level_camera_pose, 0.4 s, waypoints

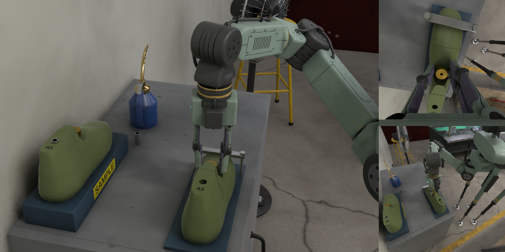R 52 526 761, 0 100 1, 100 0 -3, 35. Base. Camera 1539, 1 51 86, 100 -2 0
R513631440500600501600500497035 B500500500

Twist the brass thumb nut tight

R513631449500600500598500481000
